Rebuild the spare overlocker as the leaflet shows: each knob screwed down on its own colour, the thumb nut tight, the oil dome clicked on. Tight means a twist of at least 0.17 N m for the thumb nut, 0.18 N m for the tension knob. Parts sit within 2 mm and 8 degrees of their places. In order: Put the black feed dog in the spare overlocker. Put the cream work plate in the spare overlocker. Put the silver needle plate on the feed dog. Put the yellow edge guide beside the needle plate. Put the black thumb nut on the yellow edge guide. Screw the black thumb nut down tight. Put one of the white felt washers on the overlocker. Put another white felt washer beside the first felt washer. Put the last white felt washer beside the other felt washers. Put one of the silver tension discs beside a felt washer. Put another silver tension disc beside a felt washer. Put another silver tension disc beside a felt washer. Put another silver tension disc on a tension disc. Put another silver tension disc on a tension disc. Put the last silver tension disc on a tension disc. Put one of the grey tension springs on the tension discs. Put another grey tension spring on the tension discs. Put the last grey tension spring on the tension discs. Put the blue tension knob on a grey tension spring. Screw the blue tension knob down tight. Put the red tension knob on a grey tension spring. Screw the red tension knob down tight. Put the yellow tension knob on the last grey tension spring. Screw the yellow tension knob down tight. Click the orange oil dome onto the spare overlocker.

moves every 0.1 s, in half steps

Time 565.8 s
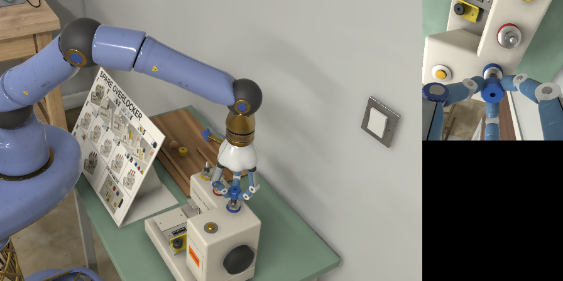C537 R522691457500600501597500525023t500481646i517510646m483509646e444608470

R500496500500608500500t500515493i482490490m517490491
R502498500500608500500
R502498500500608500500t500514493
R500496500500606498500i483491491m516491492
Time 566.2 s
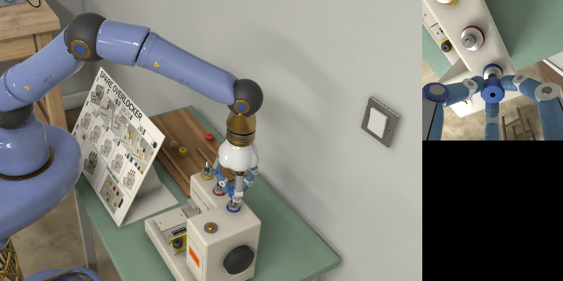C537 R522691457500600501584501446022t500481646i517509646m483509646e446608475

R500496500500608498500
R500498500500608500500
R500498500500608500500t500513494m515491491e505500514
R500496500500608500500
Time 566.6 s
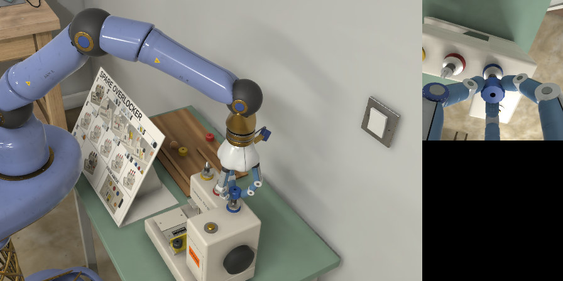C537 R522691456501600501517500402023t500481646i517510646m483509646e446607479

R500496500500606500500i484491492m515492492
R500496500500608500500
R500496500500608500500
R500498500500608500500
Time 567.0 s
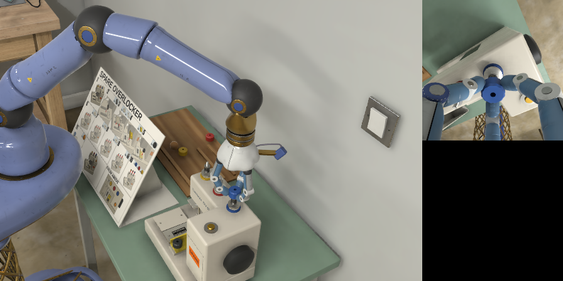C537 R522691456501600500440501420023t500481646i518510646m483510646e448608484

R498496500498608500500t500512495m514491493
R498496500498608500500i485491492
R498498500500606500500m513492493
R498498500500600500500t500511495i485492492m512493493e506504512
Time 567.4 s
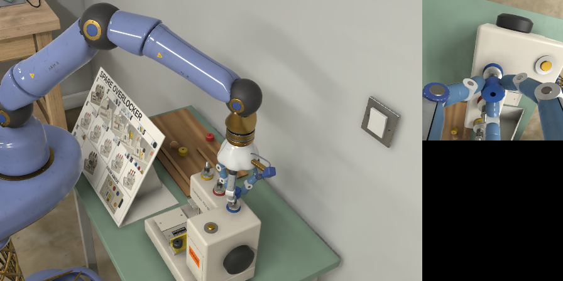C537 R522691456501600499401501490023t500481646i518509646m483509646e449608489

R498498500500562500500t500510495i486493493m511493494
R498498500500522500500i487494493
Ri487494494m510494495
Rt500511495i486493493m511494494
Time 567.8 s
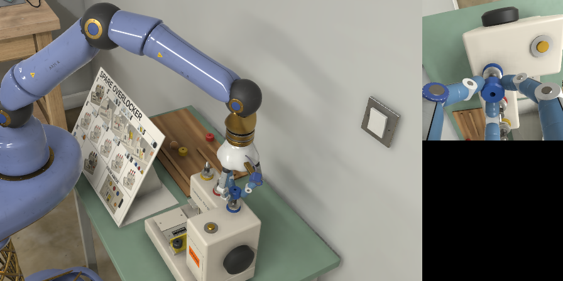C537 R521691456501600499402501518023t500481646i518509646m483509646e450609489

Rt500509496i489494494m509495495
R500498500t500503499i496498499m503498499
R500498500500494500500t500499500i501500500m499500500
R500498500500456500500t500498500i501501500m499500500
R500498500500414500500t500498500i501501500m499501500
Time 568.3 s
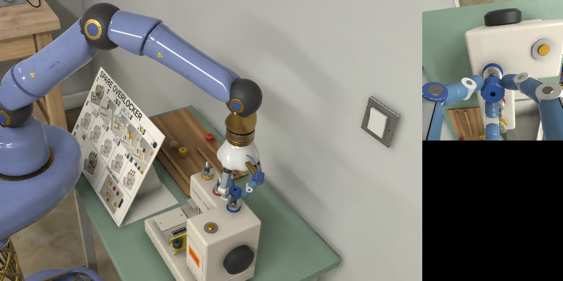C537 R522691456501600499400501504026t500479647i519510646m481509646e449609489

R500498500500394500500t500498500i502501500m499502500
R498498500500392500500t500495500i505503500m496504500
R500498500500392500500t500493500i506504500m493504500
R500498498500392500500t500494500
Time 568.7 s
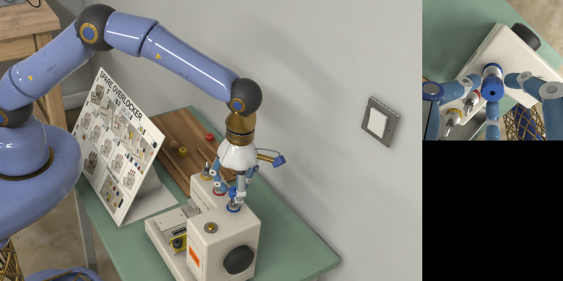C537 R522690456501600500429500430036t500474647i523513646m478513646e448608485

R500500498500392500500
R500500500500392500500m499501500
R500498502500392500500e493498474
R500498500500394500500
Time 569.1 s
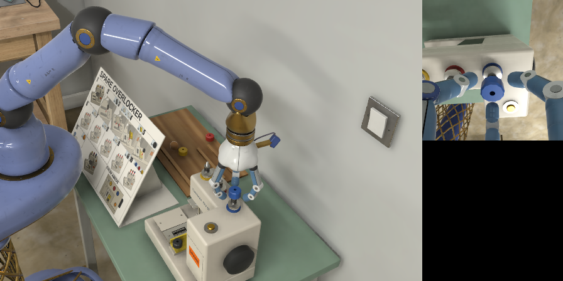C537 R522690456501600500503500400043t500471647i526515646m474515647e447607480

R500500498500394500500
R500500500500392500500
R500500500500392500500
R500500500500394500500
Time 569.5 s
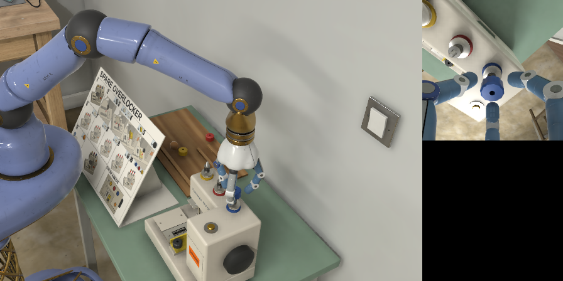C537 R522690457501600500576500434043t500471647i526515646m474515647e445607476

R500500502500394502500
R500500502500392502500
R500500500500392500500
R500500500502394500500e493506472
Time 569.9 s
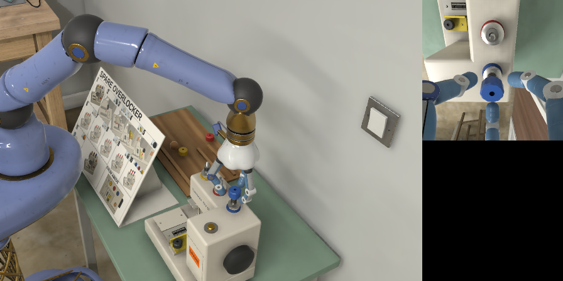C537 R522690457500600500599500511043t500471647i526515646m474515647e444608472

R500500500502394500500
R500500498500392500500
R500500500498392500500
R500500500500392500500t500502500i498499500m502499500
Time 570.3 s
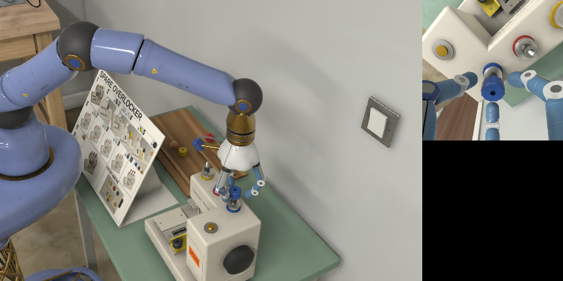C537 R521690457499600500560500580043t500471647i526515646m474515647e443609466

R498500500500392500500t500505499i494496498m506496498
R498500500500394500500t500502500i498499500m502499500
R500500500500394500500t500506499i493496498m507496498e495512474
R502500500500392500500t500499501i501501501m499501501
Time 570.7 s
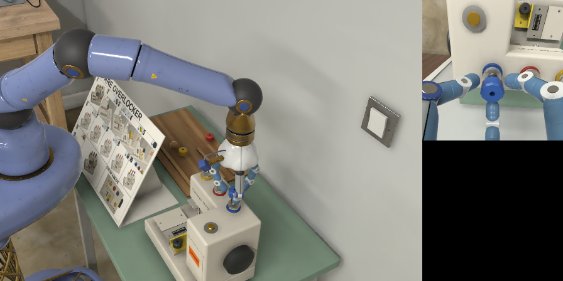C537 R521690456499600500482500598034t500475646i522512646m478512646e442611461

R500500500500392500500m498501501
R500500502500402500500
R500500500500438500500t500499500
R500500500500478500500
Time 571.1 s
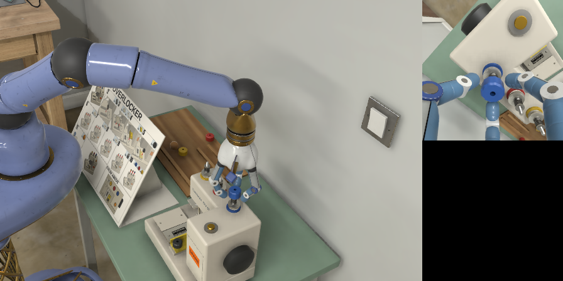C537 R521690456499600499425500566037t500473647i523513646m477513647e442613458

hold
Rt500503500i498499500m503499500
Rt500505500i496498500m504498500
Rt500505500m504497500
